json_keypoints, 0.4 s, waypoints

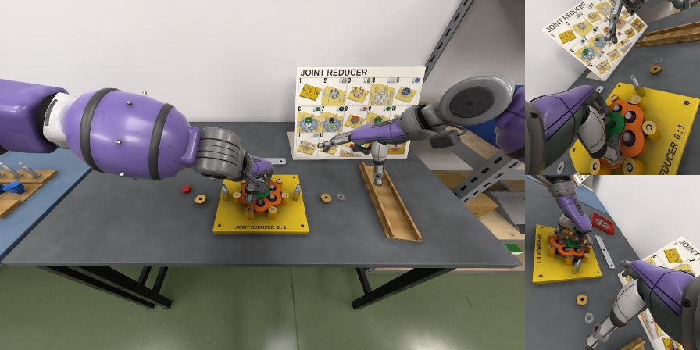R 508 -230 121, 0 0 -100, 71 70 0, 96, tips 25 -17 121, 27 143 98, 4 133 117, -10 35 63. L 488 5 46, 0 -1 -100, -86 50 0, 28, tips 16 -18 107, 16 -77 108, 6 -45 63, -10 -43 56. Base. Head 0 45. Camera 182 0 419, 71 0 -71, 0 -100 0
{"right": {"points": [508.7, -230.4, 241.0, 467.1, -270.9, 121.0, 549.4, -189.2, 121.0], "thumb": [24.9, -17.2, 121.2], "index": [26.9, 143.3, 97.5], "middle": [4.3, 132.8, 117.3], "ring": [-9.9, 34.6, 63.2]}, "left": {"points": [488.4, 5.8, 166.4, 467.5, 17.1, 46.3, 508.8, -6.9, 46.4], "thumb": [15.6, -18.3, 107.2], "index": [16.0, -76.7, 108.1], "middle": [6.3, -45.4, 63.2], "ring": [-10.0, -42.7, 56.0]}, "base": [0.0, 0.0, 0.000], "head": [-0.001, 0.785]}

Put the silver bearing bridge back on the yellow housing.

{"right": {"points": [508.4, -230.2, 241.4, 466.9, -270.7, 121.4, 549.1, -189.0, 121.4], "thumb": [24.4, -17.3, 121.2], "index": [27.0, 144.4, 96.0], "ring": [-9.9, 35.1, 63.9]}, "left": {"points": [488.5, 5.8, 169.0, 464.3, 19.1, 49.0, 512.2, -8.9, 49.0], "thumb": [14.6, -12.7, 111.1], "index": [15.0, -81.9, 112.0], "middle": [6.3, -45.4, 69.2], "ring": [-10.0, -41.7, 61.0]}, "base": [0.0, -0.1, 0.000], "head": [0.001, 0.784]}
